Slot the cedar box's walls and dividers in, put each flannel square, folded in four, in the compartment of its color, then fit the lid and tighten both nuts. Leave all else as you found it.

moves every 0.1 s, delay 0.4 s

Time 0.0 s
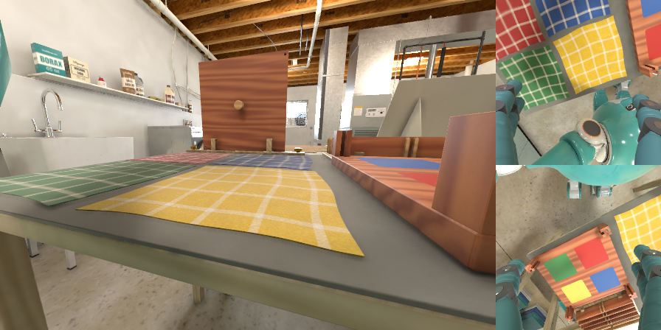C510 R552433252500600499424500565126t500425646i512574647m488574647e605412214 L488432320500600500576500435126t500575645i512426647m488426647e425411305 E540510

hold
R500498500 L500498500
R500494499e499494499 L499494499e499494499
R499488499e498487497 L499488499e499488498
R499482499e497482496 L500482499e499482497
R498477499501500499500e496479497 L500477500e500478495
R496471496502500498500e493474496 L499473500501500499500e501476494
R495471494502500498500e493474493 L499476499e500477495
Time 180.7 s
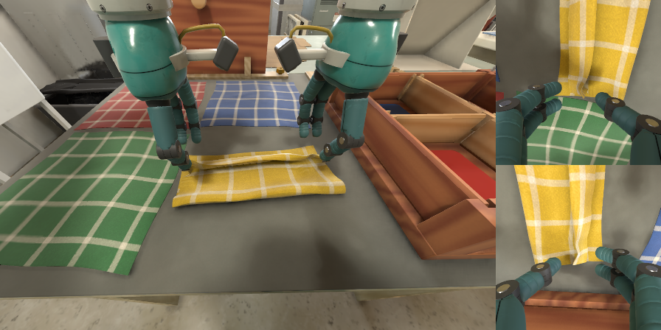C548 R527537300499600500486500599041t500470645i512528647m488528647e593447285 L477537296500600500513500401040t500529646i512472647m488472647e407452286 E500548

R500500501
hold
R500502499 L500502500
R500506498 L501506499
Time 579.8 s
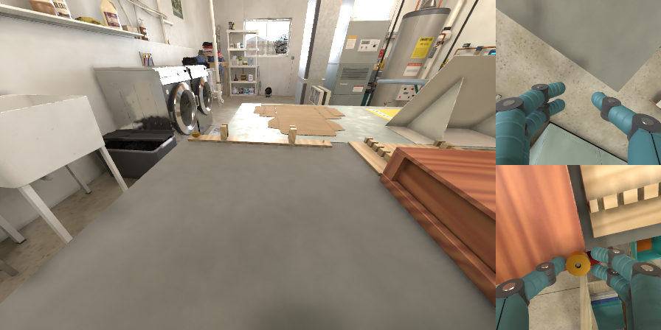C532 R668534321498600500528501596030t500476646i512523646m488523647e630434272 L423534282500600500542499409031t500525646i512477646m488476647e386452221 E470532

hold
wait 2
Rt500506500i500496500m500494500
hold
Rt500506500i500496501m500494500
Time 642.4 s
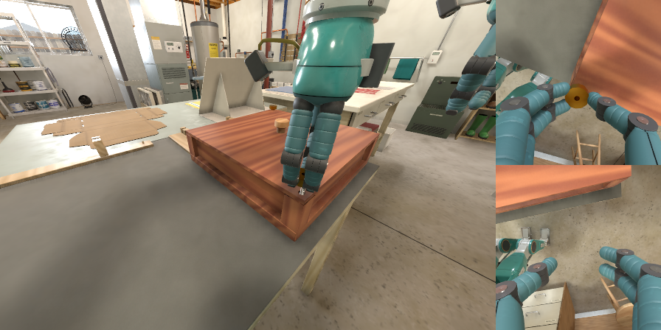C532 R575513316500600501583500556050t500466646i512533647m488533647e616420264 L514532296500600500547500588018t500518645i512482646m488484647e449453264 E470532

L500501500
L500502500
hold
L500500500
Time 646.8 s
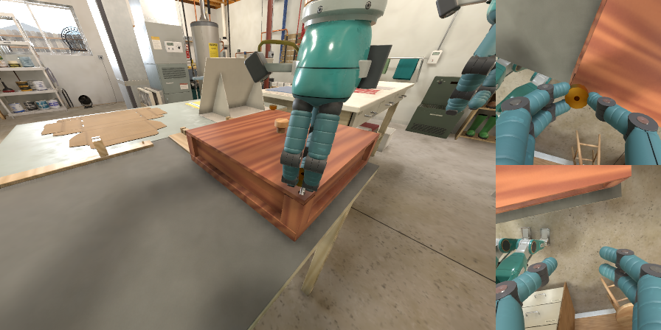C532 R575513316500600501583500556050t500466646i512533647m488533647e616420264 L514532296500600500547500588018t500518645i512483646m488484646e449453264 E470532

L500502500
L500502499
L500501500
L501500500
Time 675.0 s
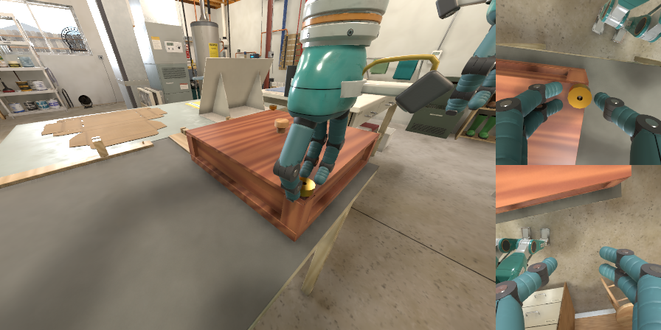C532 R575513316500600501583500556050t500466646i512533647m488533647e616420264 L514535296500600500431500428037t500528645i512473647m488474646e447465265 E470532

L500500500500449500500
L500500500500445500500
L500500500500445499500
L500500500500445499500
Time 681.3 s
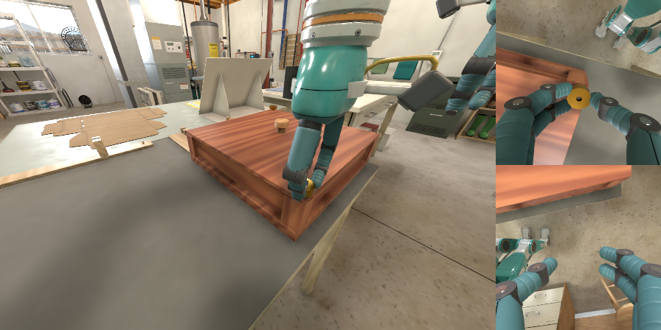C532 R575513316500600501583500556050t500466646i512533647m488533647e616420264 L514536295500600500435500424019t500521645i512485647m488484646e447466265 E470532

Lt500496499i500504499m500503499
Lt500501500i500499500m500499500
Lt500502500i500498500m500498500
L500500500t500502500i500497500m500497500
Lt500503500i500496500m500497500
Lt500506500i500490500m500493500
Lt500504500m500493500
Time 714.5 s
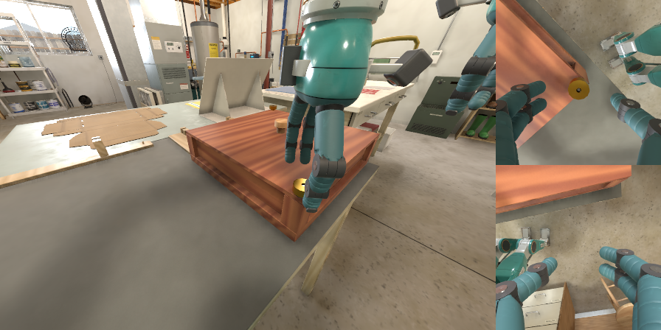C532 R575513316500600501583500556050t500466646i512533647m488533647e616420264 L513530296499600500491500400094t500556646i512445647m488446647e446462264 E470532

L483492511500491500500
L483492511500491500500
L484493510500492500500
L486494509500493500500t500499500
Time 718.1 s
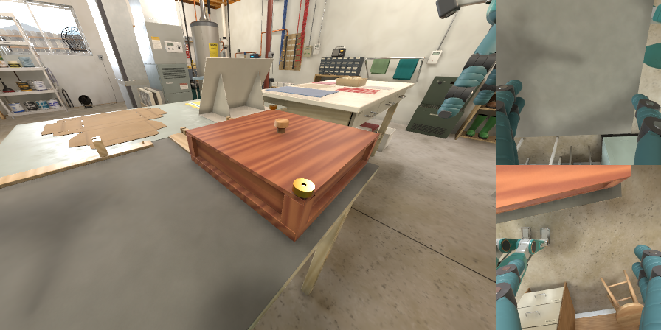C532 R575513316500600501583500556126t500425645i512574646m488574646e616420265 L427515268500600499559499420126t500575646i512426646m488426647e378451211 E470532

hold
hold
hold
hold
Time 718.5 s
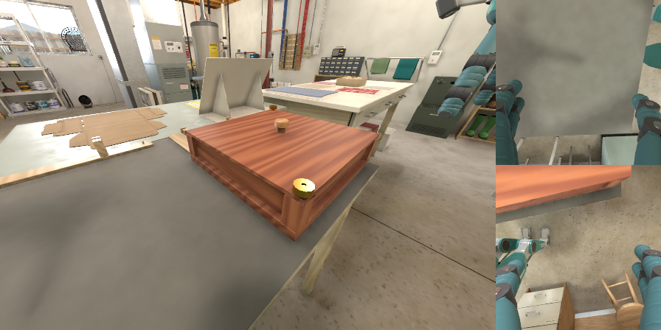C532 R575513316500600501583500556126t500425645i512574646m488574646e616420265 L427515268500600499559499420126t500575646i512426646m488426647e378451211 E470532

hold
hold
hold
hold
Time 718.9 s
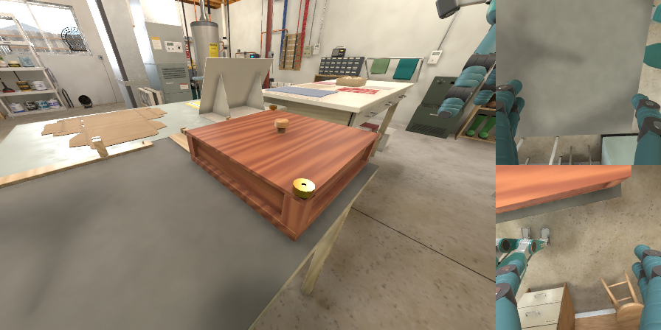C532 R575513316500600501583500556126t500425645i512574646m488574646e616420265 L427515268500600499559499420126t500575646i512426646m488426647e378451211 E470532

done
